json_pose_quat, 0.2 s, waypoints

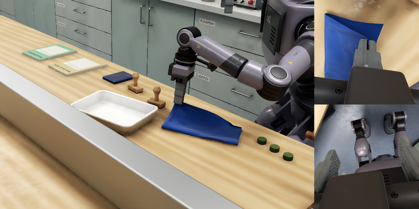R 335 65 322, 0 0 -100, 0 -100 0, 94. L 501 356 72, 9 6 -99, -33 -94 -9, 2. Camera 561 1562 610, 1 -91 -42, -100 -3 4
{"right": {"position": [0.335, 0.065, 0.322], "rotation": [0.000, 1.000, 0.000, 0.000], "gripper": 0.094}, "left": {"position": [0.501, 0.356, 0.072], "rotation": [0.038, -0.984, 0.168, -0.041], "gripper": 0.002}}

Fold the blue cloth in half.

{"left": {"position": [0.501, 0.350, 0.066], "rotation": [0.211, -0.957, 0.187, -0.072], "gripper": 0.000}}
